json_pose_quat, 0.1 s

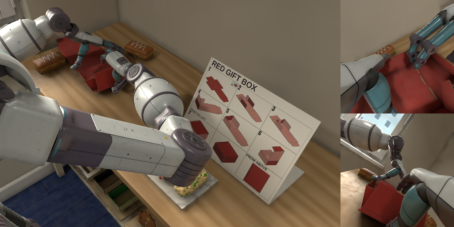R 622 170 84, 17 59 -79, 23 75 61, 94, tips 21 -2 152, 30 112 155, 6 112 154. L 648 292 52, -10 -15 -98, -96 26 5, 119, tips 21 45 129, 37 -178 119, 8 -193 121. Base. Camera -119 -759 938, 56 46 -68, 64 -77 0
{"right": {"position": [0.622, 0.170, 0.084], "rotation": [0.045, 0.139, 0.935, 0.322], "gripper": 0.094, "thumb": [0.021, -0.002, 0.152], "index": [0.030, 0.112, 0.155], "middle": [0.006, 0.112, 0.154]}, "left": {"position": [0.648, 0.292, 0.052], "rotation": [0.086, 0.607, -0.789, 0.032], "gripper": 0.119, "thumb": [0.021, 0.045, 0.129], "index": [0.037, -0.178, 0.119], "middle": [0.008, -0.193, 0.121]}, "base": [0.000, 0.000, 0.000]}

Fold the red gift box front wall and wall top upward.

{"right": {"position": [0.624, 0.185, 0.087], "rotation": [0.049, 0.133, 0.927, 0.349], "gripper": 0.073, "thumb": [0.022, 0.018, 0.153]}, "left": {"position": [0.649, 0.294, 0.048], "rotation": [0.087, 0.607, -0.789, 0.033], "thumb": [0.021, 0.045, 0.130], "index": [0.038, -0.175, 0.122], "middle": [0.006, -0.189, 0.126]}, "base": [0.000, 0.000, 0.001]}
